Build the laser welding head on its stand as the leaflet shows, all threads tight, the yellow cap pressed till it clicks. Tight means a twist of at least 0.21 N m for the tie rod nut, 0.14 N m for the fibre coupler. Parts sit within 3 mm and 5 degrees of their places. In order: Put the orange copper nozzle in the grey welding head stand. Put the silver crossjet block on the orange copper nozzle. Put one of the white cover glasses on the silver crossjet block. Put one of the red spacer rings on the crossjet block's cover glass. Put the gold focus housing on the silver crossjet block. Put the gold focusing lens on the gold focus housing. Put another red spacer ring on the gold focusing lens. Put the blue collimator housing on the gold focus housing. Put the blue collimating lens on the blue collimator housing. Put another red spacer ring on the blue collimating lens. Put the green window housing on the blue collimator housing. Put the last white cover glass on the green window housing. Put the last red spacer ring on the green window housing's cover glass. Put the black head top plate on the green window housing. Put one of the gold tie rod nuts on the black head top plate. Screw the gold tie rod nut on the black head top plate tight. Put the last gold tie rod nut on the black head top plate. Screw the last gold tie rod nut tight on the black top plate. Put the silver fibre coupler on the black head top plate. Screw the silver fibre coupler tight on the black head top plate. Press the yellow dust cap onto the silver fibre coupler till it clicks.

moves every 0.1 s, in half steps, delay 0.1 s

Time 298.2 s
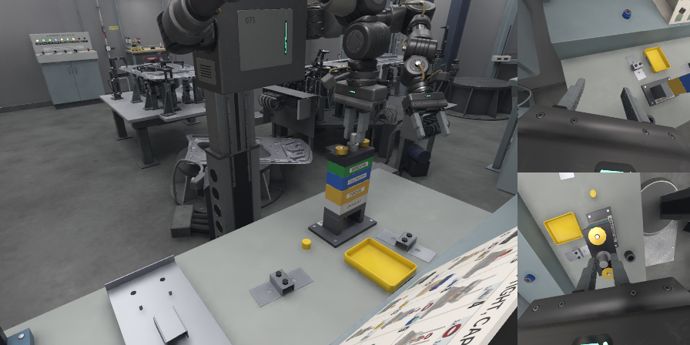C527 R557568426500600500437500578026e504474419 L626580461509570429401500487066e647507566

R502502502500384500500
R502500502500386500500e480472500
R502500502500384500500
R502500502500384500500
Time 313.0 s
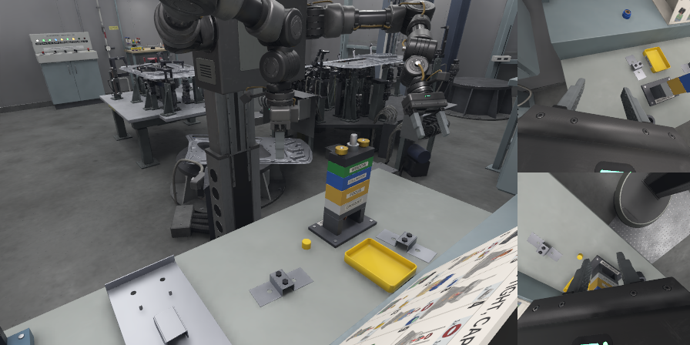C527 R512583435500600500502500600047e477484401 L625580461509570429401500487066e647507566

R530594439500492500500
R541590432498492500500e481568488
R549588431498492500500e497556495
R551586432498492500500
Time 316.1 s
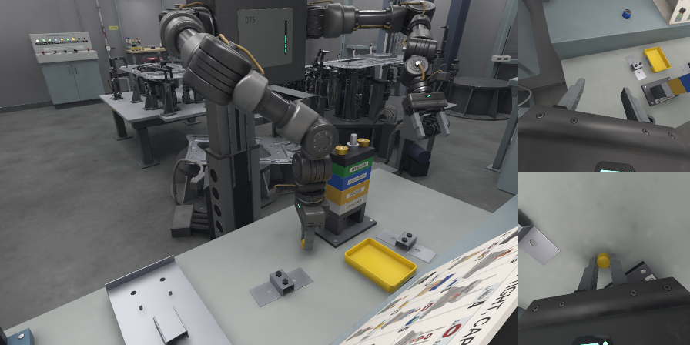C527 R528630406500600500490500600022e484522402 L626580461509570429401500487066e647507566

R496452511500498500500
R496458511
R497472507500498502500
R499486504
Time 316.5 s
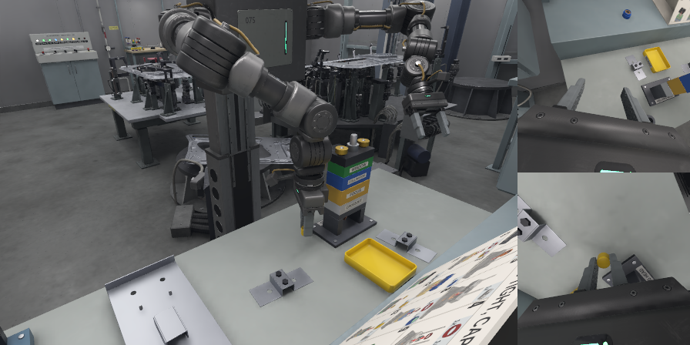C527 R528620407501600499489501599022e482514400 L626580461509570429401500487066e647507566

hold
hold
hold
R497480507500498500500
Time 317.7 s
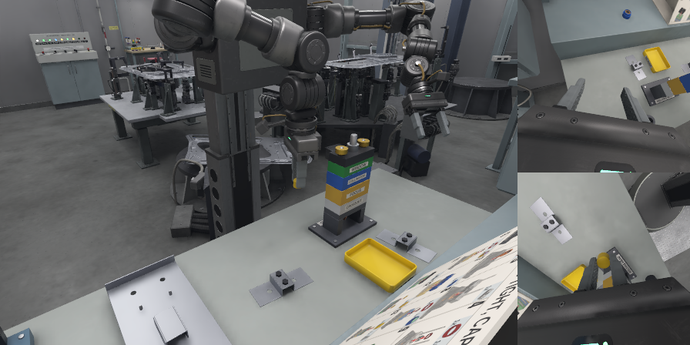C527 R523588415501600500480500598022e475490399 L625580461509570429401500487066e647507566

R537402531500488502500e493432518
R558416533500488502500e513444522
R576434529500490500500e530460524
R595454523500492500500e547474529
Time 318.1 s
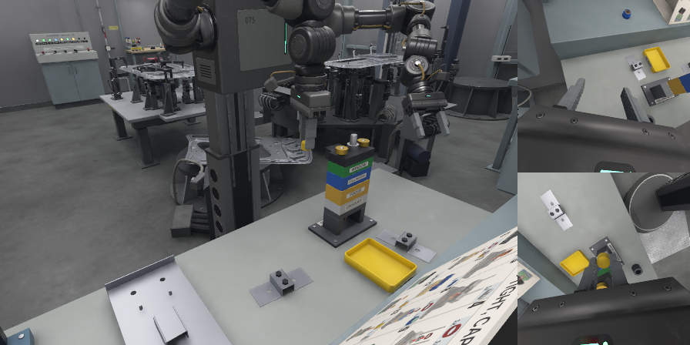C527 R529567421500600500472500596022e479476405 L625580461509570429401500487066e647507566

R604472517500492500500e556488531
R599484514500492500500e553496530
R584490513500494500500e542500524
R555504509500496498500e518506508
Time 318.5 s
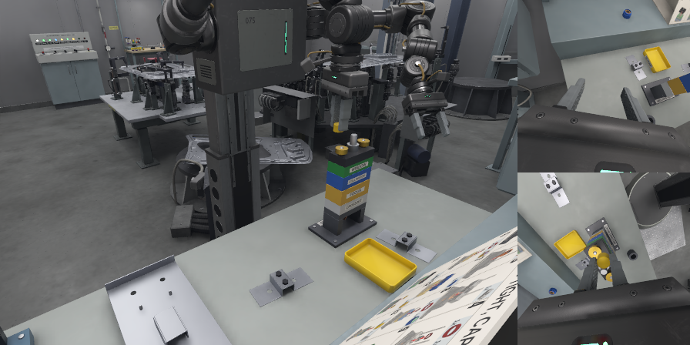C527 R549560425499600500467499594022e495472415 L626580461509570429401500487066e647507566

R531516504
R512516500
hold
R502504500
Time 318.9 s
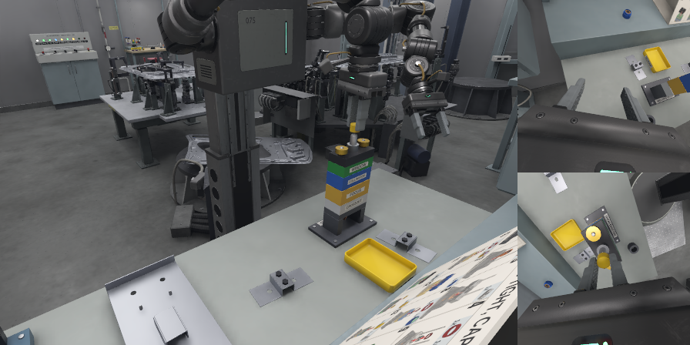C527 R557561426500600500465500594022e502473418 L626580461509570429401500487066e647507566

hold
hold
hold
hold
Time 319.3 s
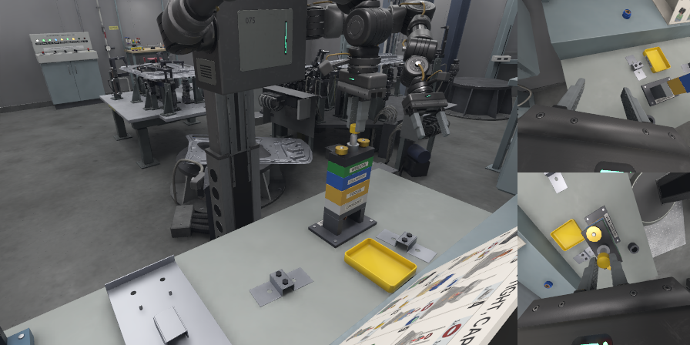C527 R557562426500600500465500594022e502473418 L626580461509570429401500487066e647507566

hold
R502506500
R502510500
R502512502
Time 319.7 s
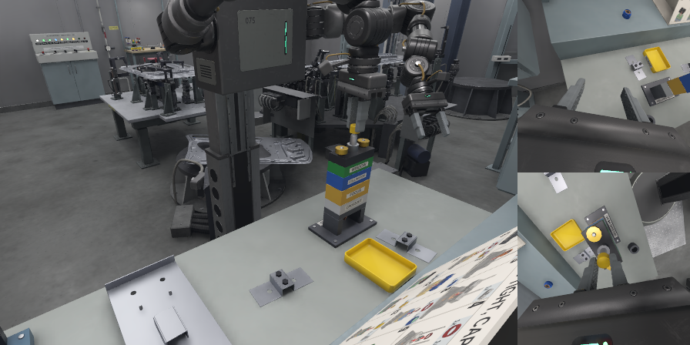C527 R557562426500600500465500594022e502474418 L625580461509570429401500487066e647507566

R504512501
R504512499
R504510499
hold
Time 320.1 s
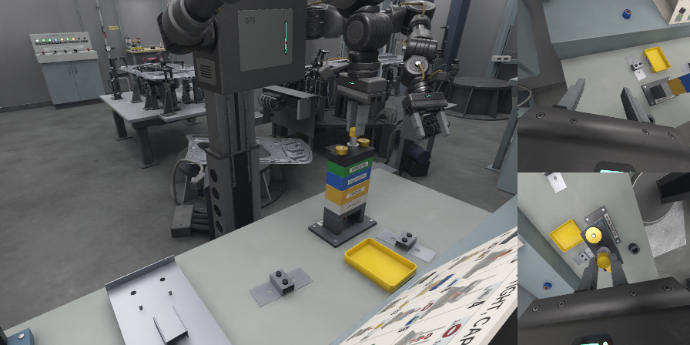C527 R557564426500600500465500594022e502475418 L626580461509570429401500487066e647507566

R504504501
hold
hold
R502508502
R502512502
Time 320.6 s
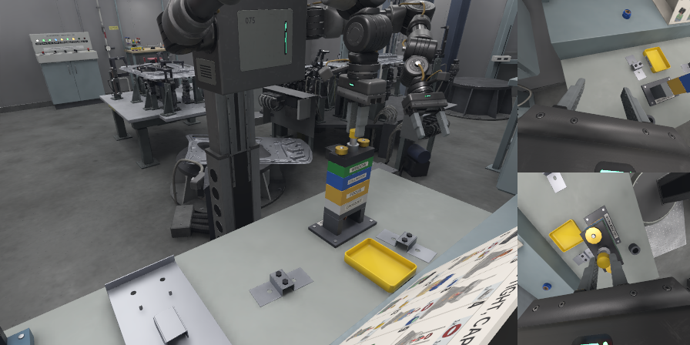C527 R557565426500600500465500594022e503476418 L625580461509570429401500487066e647507566

R502516502
R502514500
R504514499
R504516499
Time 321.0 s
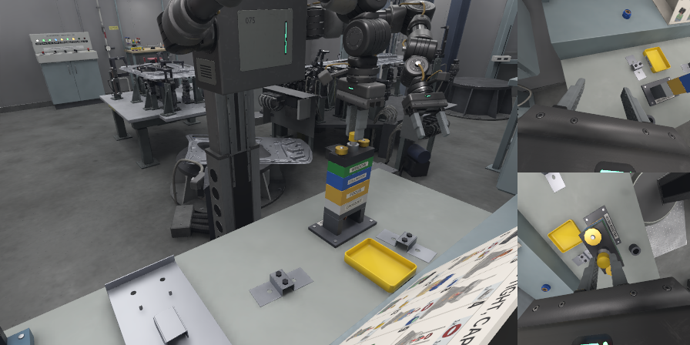C527 R557567426500600500465500594022e503477417 L625580461509570429401500487066e647507566

hold
R504516499
R504510499
R504506499500500502515
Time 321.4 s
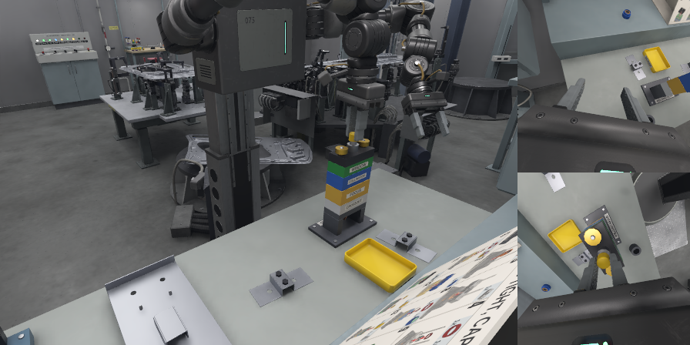C527 R557567426501600500465500594023e503477417 L625580461509570429401500487066e647507566

R502504500500500502505
hold
hold
hold
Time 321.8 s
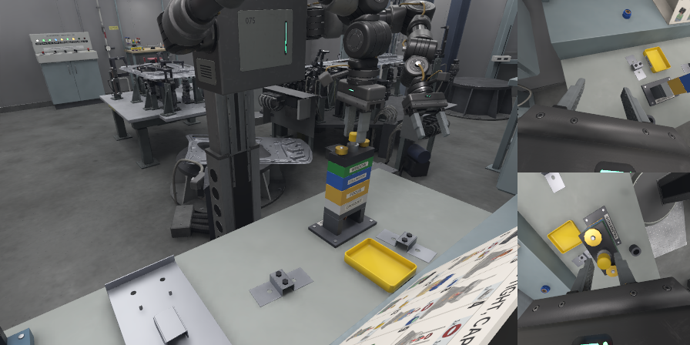C527 R557568426500600501465499594037e503478417 L626580461509570429401500487066e647507566

hold
hold
hold
R504502501498500500486
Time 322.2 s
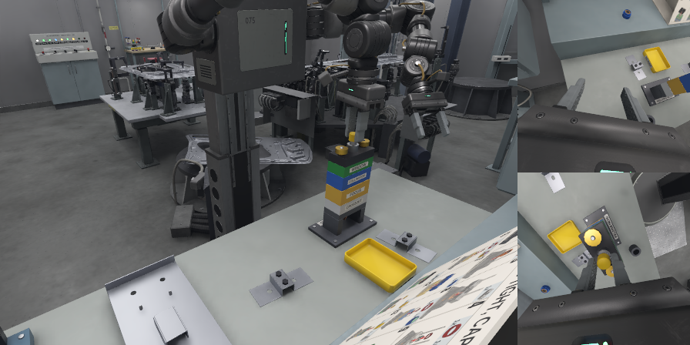C527 R557567426500600501465499594027e503478417 L625580461509570429401500487066e647507566

hold
hold
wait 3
R502500500
hold
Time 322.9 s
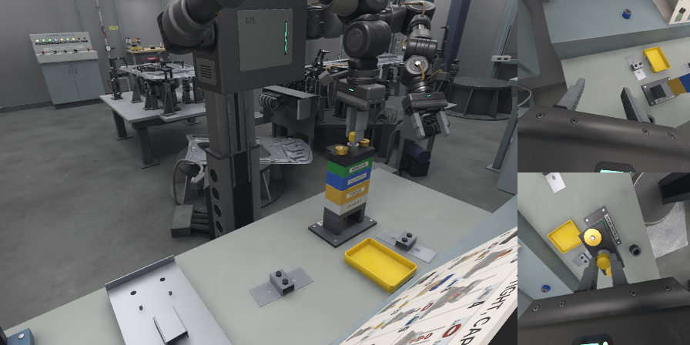C527 R557567426500600500465500594022e503477417 L626580461509570429401500487066e647507566

hold
R502500500500500500500
hold
hold
R504500499500500500514
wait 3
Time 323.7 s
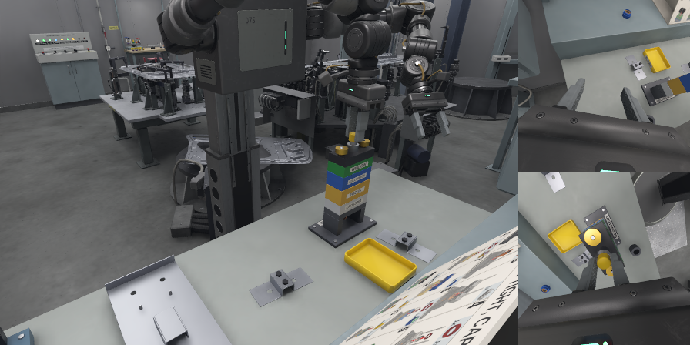C527 R557567426500600500465500594033e503478417 L625580461509570429401500487066e647507566

R502500502
hold
hold
hold
R500486502
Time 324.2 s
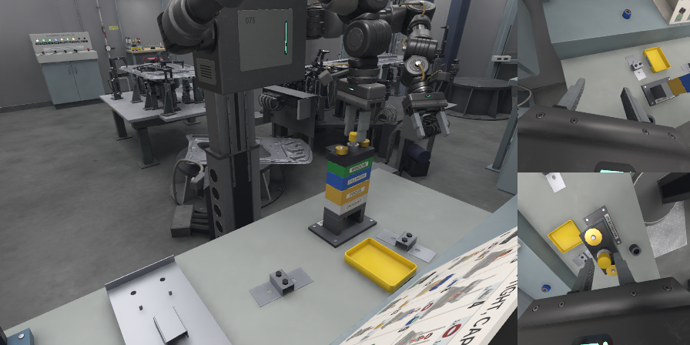C527 R557567426500600500465500594036e503477417 L626580461509570429401500487066e647507566

R494470501
R477464499
R458470496
R435476491
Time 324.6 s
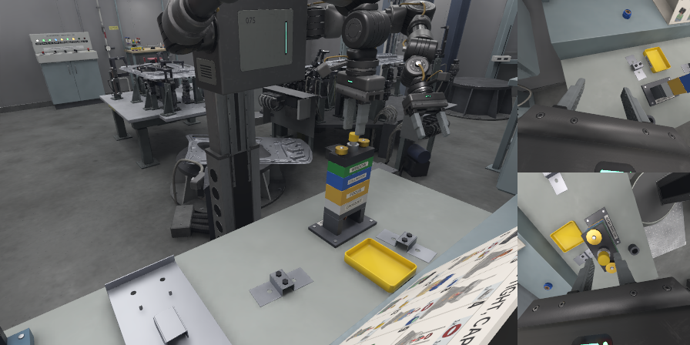C527 R555562426500600500465500594036e500474417 L626580461509570429401500487066e647507566

R416480487e395472457
R403480484e382458465
R399480486e377462468
R406484491e381480470
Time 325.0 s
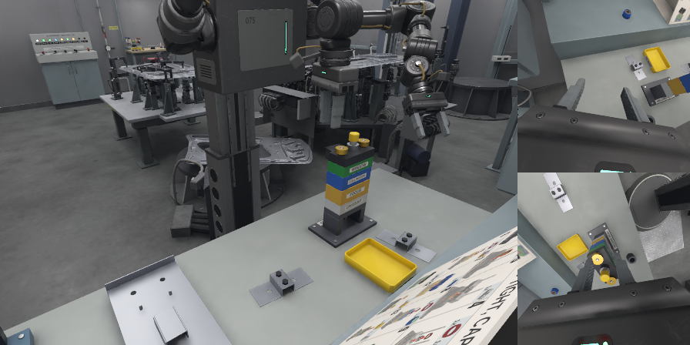C527 R535556422500600500465500594036e479465410 L625580461509570429401500487066e647507566

R419486492
R440490494
R458494496
R479498498
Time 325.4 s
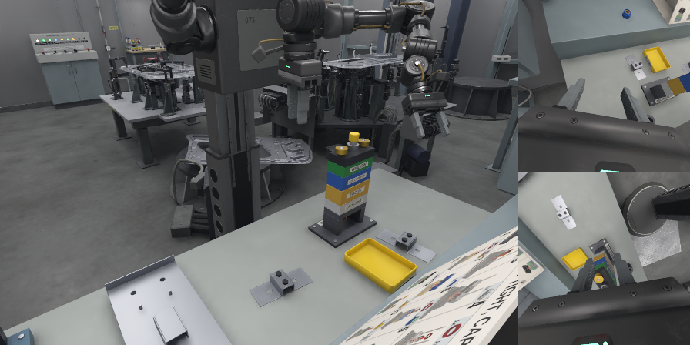C527 R520553420501600500465500594036e467463407 L625580461509570429401500487066e647507566

R494500501
hold
hold
hold
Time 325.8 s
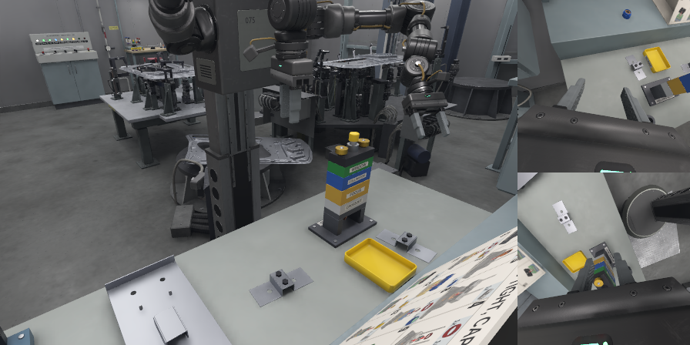C527 R517553420500600500465500594036e464463407 L626580461509570429401500487066e647507566

hold
hold
hold
hold
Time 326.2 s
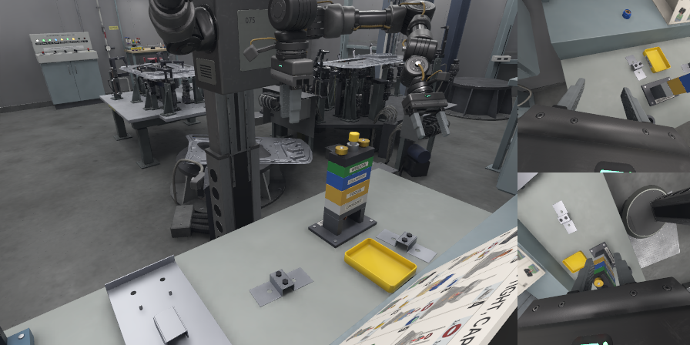C527 R517553420500600500465500594036e464463407 L625580461509570429401500487066e647507566

hold
hold
hold
hold
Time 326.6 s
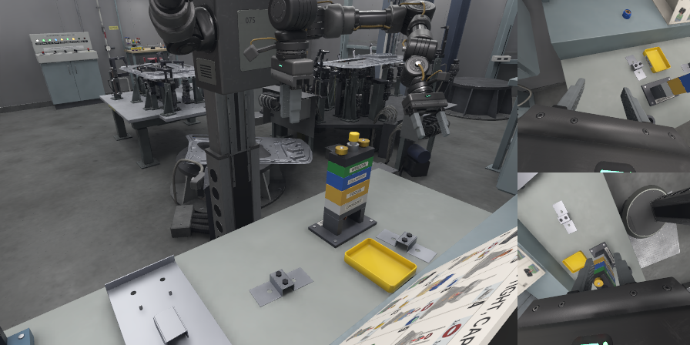C527 R517553420500600500465500594036e464463407 L626580461509570429401500487066e647507566

hold
hold
hold
hold
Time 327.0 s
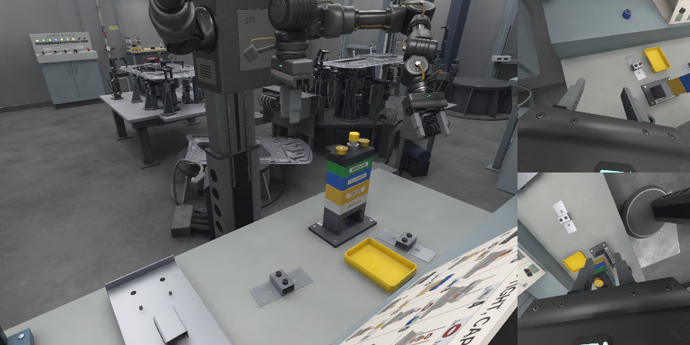C527 R517553420500600500465500594036e464463407 L625580461509570429401500487066e647507566

done
